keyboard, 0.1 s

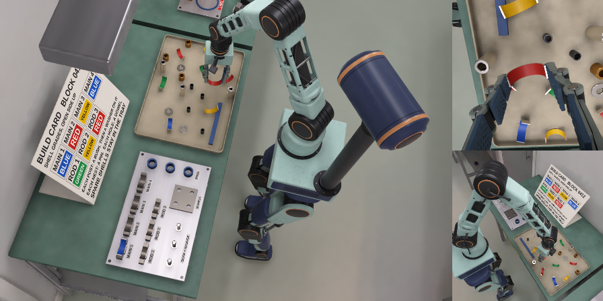R 114 1546 1014, 0 100 0, -100 0 -2, 52. Base. Camera 1641, 9 90 42, 100 -10 0

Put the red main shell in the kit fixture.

> a5 r2 s12 q2 x10
